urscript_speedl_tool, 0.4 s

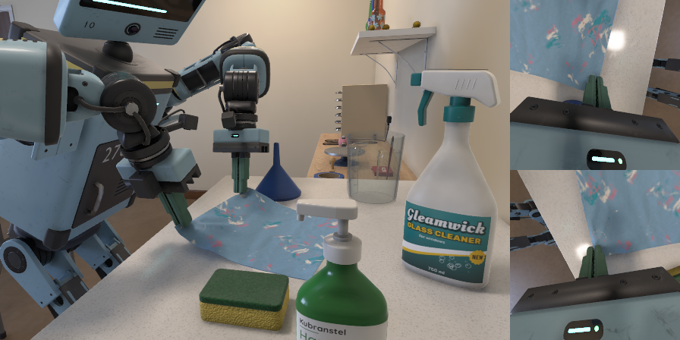R -126 210 539, 22 92 32, 90 -6 -44, 2. L -38 211 711, -4 98 -21, -89 6 45, 1. Camera 261, -1 24 97, 100 3 0

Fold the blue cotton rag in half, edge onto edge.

speedl(in_tool([0.027, -0.095, -0.067, 0.00, 0.00, 0.00]), a=5) # right
rq_move(247) # right
speedl(in_tool([0.015, 0.097, -0.071, 0.00, 0.00, 0.00]), a=5) # left
rq_move(255) # left
